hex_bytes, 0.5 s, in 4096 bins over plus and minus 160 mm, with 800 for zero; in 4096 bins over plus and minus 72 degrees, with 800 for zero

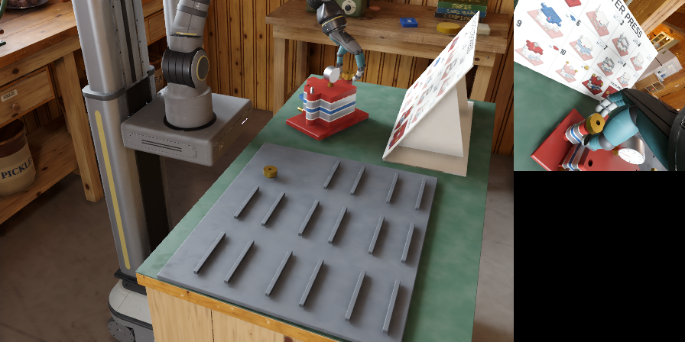R 245 532 1292, 0 100 0, 66 0 -75, 45, tips 13 11 104, 18 68 105, 3 68 106. Base. Camera 657, 0 55 84, 100 1 0

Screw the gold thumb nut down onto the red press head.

7E27EB8078107FA3AC724800800800800800800800800800800800800
